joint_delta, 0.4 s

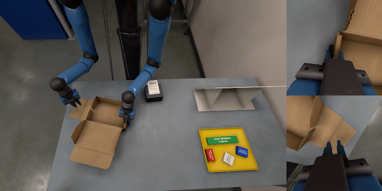R joints 4 1 115 3 -112 -45, 437 -233 85, 6 5 -100, 66 -75 1, 20. L joints -18 -5 106 -8 -76 17, 482 113 25, 44 -1 -90, -2 -100 0, 13. Torso joints 702. Base. Camera 698 253 894, -45 -8 -89, -19 98 2

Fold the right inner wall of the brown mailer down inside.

R588536397476503660488 L501498494500509502491 B500500500
